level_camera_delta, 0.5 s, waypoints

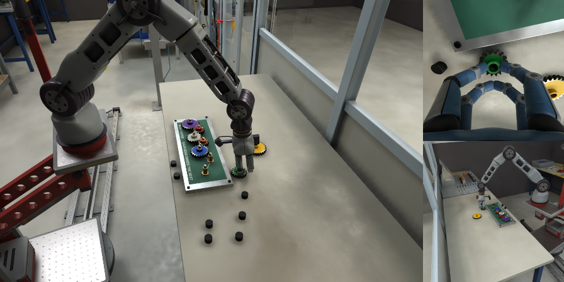R 112 671 732, 11 99 0, -4 0 100, 17, tips 18 -16 145, 18 17 145, -18 5 140, -18 -5 141. Base. Camera 1548, 0 60 80, 100 0 0

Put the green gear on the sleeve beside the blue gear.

R489460506500500500485t500533480i500453468m500468477r500532476 B500500500
